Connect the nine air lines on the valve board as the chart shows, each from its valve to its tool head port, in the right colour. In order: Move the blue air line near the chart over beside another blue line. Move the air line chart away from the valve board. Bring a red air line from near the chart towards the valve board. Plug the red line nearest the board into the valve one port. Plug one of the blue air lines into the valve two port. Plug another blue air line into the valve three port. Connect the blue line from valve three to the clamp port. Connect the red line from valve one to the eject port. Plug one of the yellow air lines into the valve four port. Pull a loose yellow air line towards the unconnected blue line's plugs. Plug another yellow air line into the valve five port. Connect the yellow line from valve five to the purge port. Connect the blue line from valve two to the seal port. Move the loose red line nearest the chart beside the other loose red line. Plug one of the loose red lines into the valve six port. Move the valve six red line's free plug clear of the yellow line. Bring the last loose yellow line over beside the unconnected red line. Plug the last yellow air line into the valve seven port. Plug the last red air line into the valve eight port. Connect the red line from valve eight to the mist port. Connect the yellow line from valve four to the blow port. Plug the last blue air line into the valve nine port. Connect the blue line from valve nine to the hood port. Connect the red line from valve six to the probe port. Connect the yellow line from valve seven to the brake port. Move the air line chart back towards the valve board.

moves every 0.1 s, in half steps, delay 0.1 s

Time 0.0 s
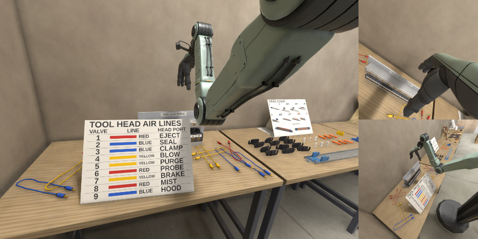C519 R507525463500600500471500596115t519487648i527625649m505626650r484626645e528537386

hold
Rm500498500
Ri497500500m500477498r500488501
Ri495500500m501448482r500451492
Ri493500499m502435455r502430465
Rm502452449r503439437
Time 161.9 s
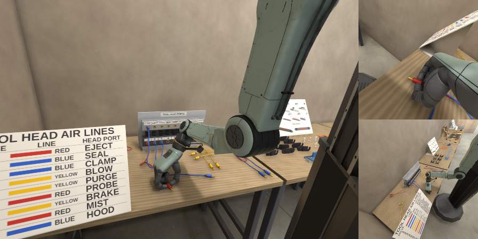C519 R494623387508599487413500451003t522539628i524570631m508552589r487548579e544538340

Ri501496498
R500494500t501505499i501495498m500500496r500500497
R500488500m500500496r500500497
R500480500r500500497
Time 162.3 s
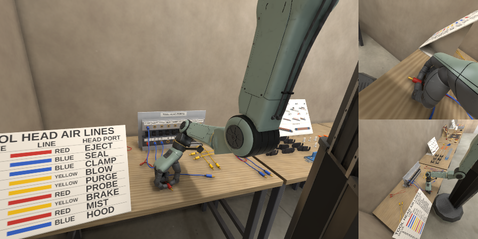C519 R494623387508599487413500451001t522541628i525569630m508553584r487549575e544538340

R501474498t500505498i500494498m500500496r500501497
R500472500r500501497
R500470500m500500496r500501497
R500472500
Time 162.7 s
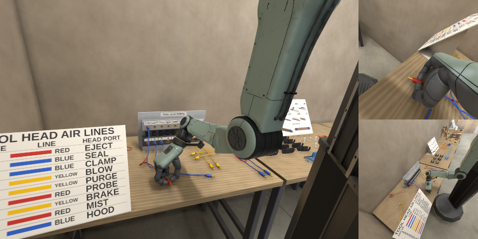C519 R494617387508599487413500451000t522541628i524568631m508553579r487549571e545538338

R500478500m500501498r500501498
hold
hold
R500500500m500501499r500501499
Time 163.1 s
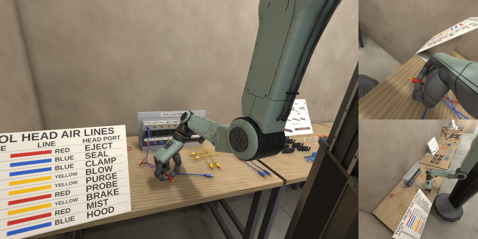C519 R494613387508599487413500451001t522541628i524568631m508553577r487550569e546538337

hold
hold
hold
R499494502498510499500
R497486505496520498500
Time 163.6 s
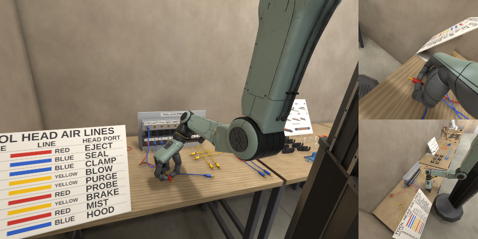C519 R494613387508599486412500452001t522541628i524568631m508554576r487551568e546538337

R497478510495532496500
R498472514495542496500
R497468516494548495500
R498468519492550494500
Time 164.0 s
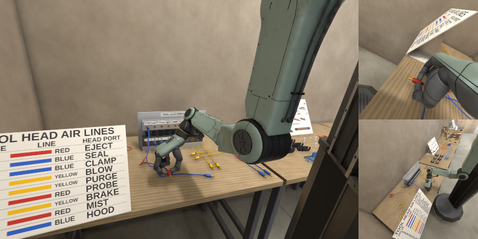C519 R493607390506598481403502478001t522541628i524568631m508554576r487551568e547538334

R497466521492550494500
R496466522492552494500
R496468522492552494500
R495468524494552495500
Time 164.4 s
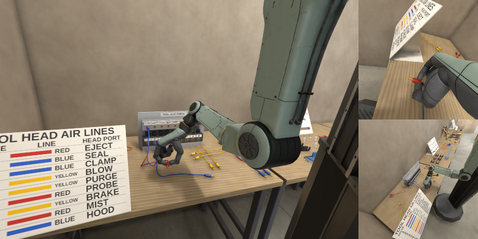C519 R492600394502596472402507517001t522541628i524568631m508554576r487551568e549538329

R494468526493552497500
R494470526491552496500
R493470528491552496500
R492472530491552496500
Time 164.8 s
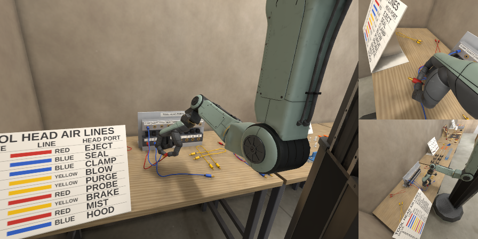C519 R490592400492594467417512554001t522541628i524568631m508554576r487551568e550538325

R492472530492552498500
R492474530492552498500
R492476530492552498500
R492476531492552498500
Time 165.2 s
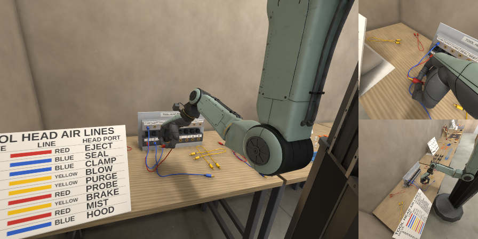C519 R488586407480592466445519581001t522541628i524568631m508554576r487551568e551538324

R492480531492552498500
R491480533492552498500
R492480531494552499500
R492480531494552499500t502505499i501494497
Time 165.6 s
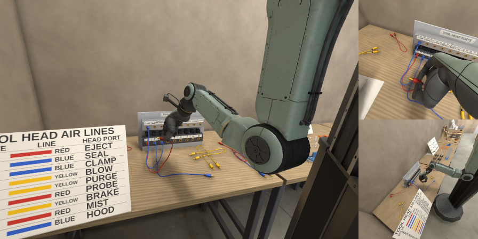C519 R486582414468590470482525595001t522541628i524568631m508554576r487551568e551538326

R490482531493552501500
R490484531495554502500
R491484529496554500500
R489484528496552500500
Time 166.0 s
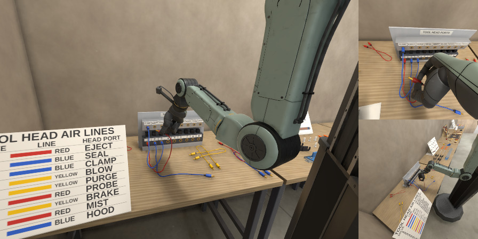C519 R483578421457588482521529593001t523541629i524568631m508554576r487551568e549538330

R489484528497552501500
R489484528497552501500
R488484525496552503500
R487484527496552503500
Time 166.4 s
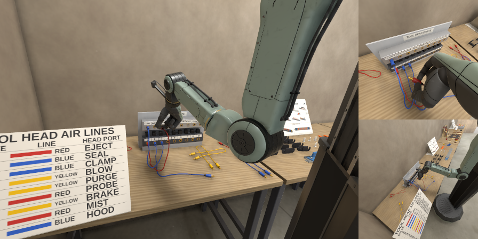C519 R481574428452588498555532577001t523541629i524568631m508554576r487551568e545538336

R487486527497554501500
R488486525498554499500
R487486523500548500500
R489488519499544502500
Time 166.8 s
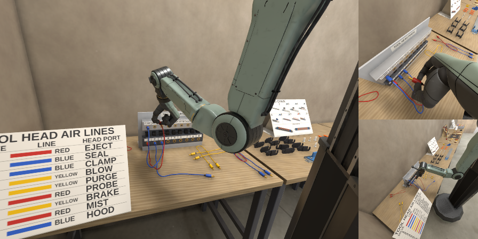C519 R478571435454587517581534548001t523541629i524568631m508554576r487551568e537537344

R491492514499534502500
R493494510500522500500
R497496505498510499500
hold
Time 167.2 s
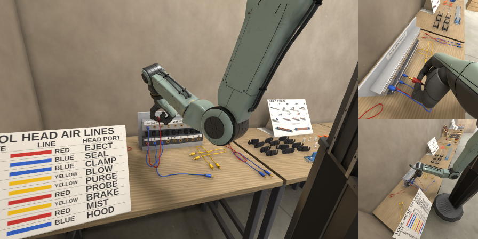C519 R477569438458587527589535528001t523541629i524568631m508554576r487551568e531535350

R500498500500500500500
hold
hold
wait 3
R500512509495500497500
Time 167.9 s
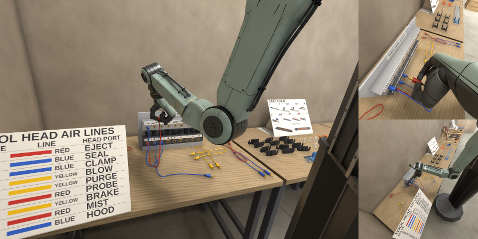C519 R476569438458587527590535528001t523541629i524568631m508554576r487551568e530535351

R498528517488500497500
R493542528482500496500
R491552538478500494500
R488556539477498493500
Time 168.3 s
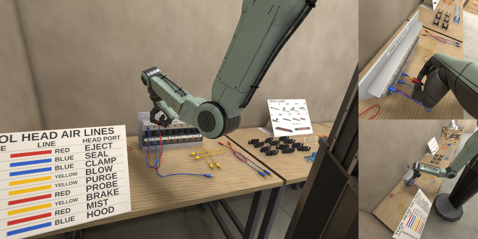C519 R476576443461590517591535524001t523541629i524568631m508554576r487551568e527533356

R485552535478498494500
R487536527482500496500
R489520519488500497500
R491508514495500497500
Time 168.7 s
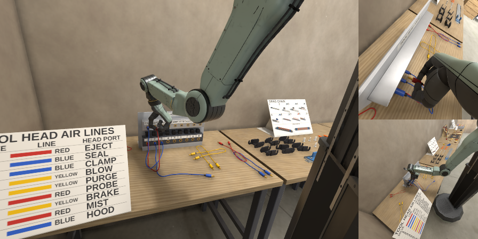C519 R473586449464593503592535519001t523541629i524568631m508554576r487551568e519528368

R495502511498500499500
hold
R501500503
hold
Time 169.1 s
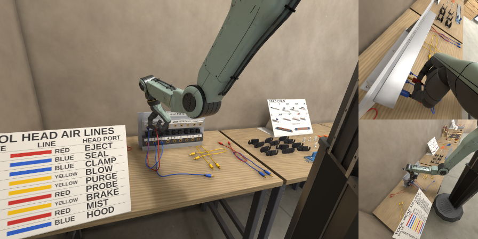C519 R472587451465594501592534519001t523541629i524568631m508554576r487551568e517525372

hold
R497498501
R496498503500498500500
R497500505
R497500507
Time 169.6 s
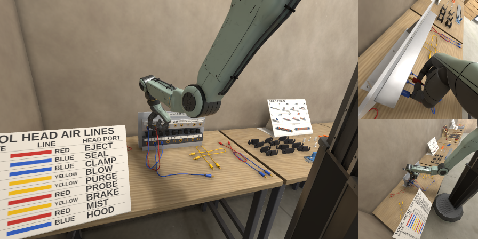C519 R472587451465594501592534519001t523541629i524568631m508554576r487551568e517525373

R497498507
R499498506
hold
R499500502
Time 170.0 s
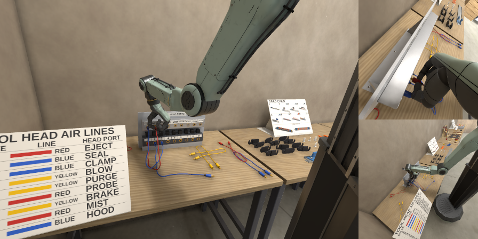C519 R471587453465594501592534520001t523541629i524568631m508554576r487551568e516524374

hold
hold
R498500504t501507497i502492496m500500501
R497500505502498501500t502514493i503487492m500499502r500500501
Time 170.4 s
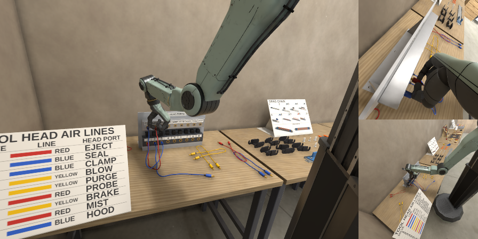C519 R471587453465594501592534520001t523541629i524568631m508554576r487551568e516524374

R497498507502496501500t502519490i504482488
R496498509m500499500
R493498510502496501500t503519491i503480488m500500499r500500499
R493498510
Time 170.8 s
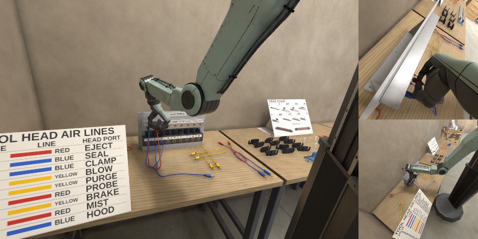C519 R471587454464593501591535522000t522543628i525568630m508553577r487551568e516524374

R494498508m500501499
R494498508i504480487
R493498510
R492498512
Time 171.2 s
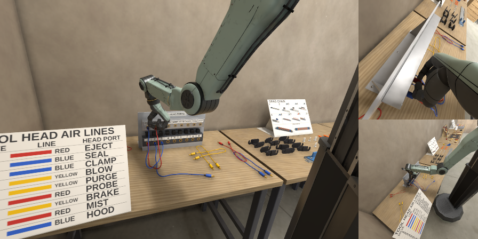C519 R470587455464593501591535523000t522543628i525568631m508554576r487551567e516524375

R491498514
R490498515
R490498517
R489496519
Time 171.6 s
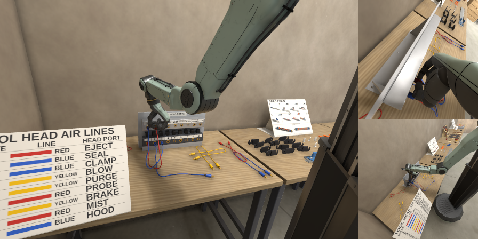C519 R470587456464593501591535522000t522544628i525568631m508554576r487551567e515523375

hold
hold
R496498505t503513493i502484490
R501500498t501505498i501494497
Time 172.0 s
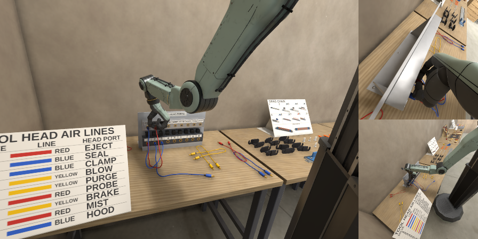C519 R470587456464593501591535522000t521544628i525568631m508554576r487551567e515523376

R501500498t499500500i499500500
Rt498500500i497501500
Rt499499500
Ri500500499
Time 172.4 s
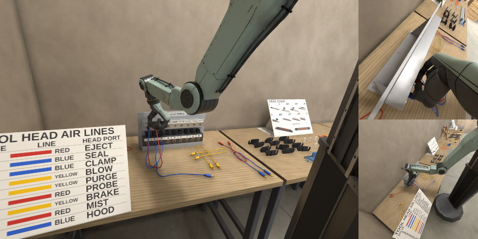C519 R470587456464593501591535523001t521542629i525570632m508554576r487551567e515524375

Rt500497499i500502499
R501498498t500493501i499507499m500499504r500499503
R507486495t501492501i498508499m500499507r500497507
R513474491t501496500i499505499m500500507r500498509
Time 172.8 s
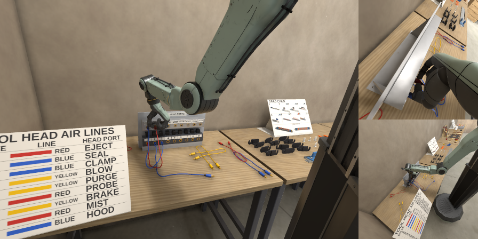C519 R470586455464593501591535523008t521537629i525574631m508554578r487551569e515524375

R519466487t501500500i499501500m500500507r500498508
R526462483502500501500i500499500m500500506r500500505
R545468475504498502500m500499505r500500503
R567476468506496501500t500501500i500499500m500499503
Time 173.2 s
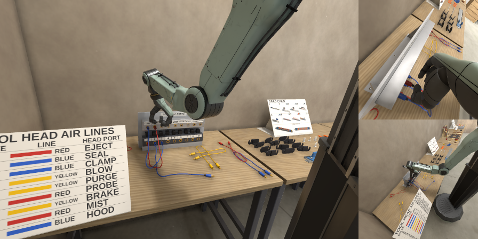C519 R476579452464593502591535524011t522535629i523577630m508553587r487548578e519526372

R578480462506498501500r500500501
R578484462506498501500
R561490469504498500500m500500501
R543494481
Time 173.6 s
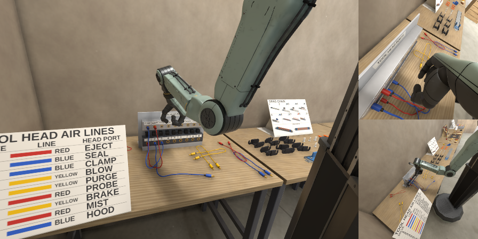C519 R492574444463593506590534527009t522536629i523577630m508552589r487549579e530533360

R520498492500500500500
hold
hold
hold
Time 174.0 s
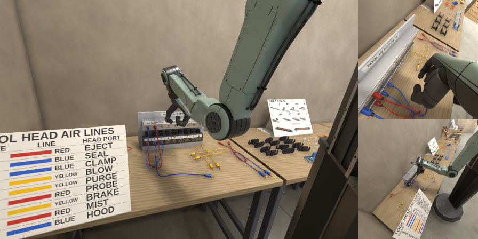C519 R496574443462592507590535528009t522536629i523577630m508552590r487549579e534535356

R508506502503490499500
R518514504504478500500
R531524506506466501500
R540532508511456501500
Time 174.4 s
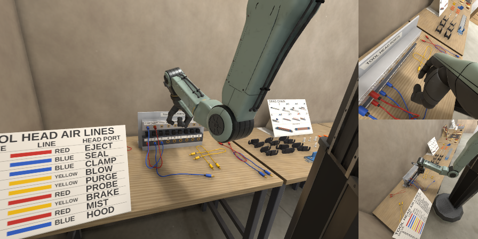C519 R498576443462592504586534539009t522536629i523577630m508552590r487549579e535535354

R548536507513450502500
R548538505513446500500
R548538505514446498500
R548538507516446499500
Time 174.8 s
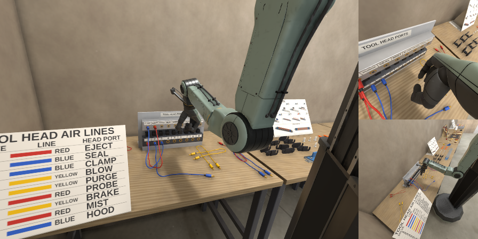C519 R509584445462592496564529571009t522536629i523577630m508552590r487549579e543537344

R544538506516448499500
R543536503517452497500
R540534504517456497500
R537534502517458497500
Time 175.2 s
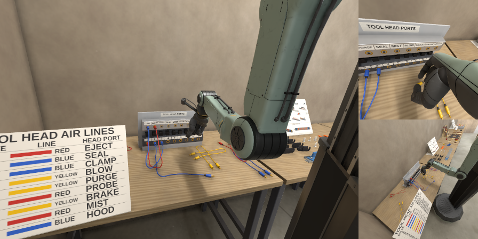C519 R518592446466594492531519593009t522536629i523577630m508552590r487549579e547538336

R535532501518460495500
R533532500518462495500
R531532499518462495500
R530532501518462495500
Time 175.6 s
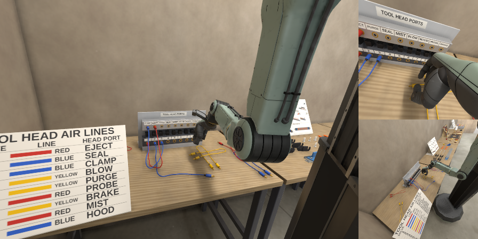C519 R526600446471595494501506600009t522536629i523577630m508552590r487549579e547538334

R529532500518464495500
R525532499518466495500
R522532500519466493500
R519532498520464494500
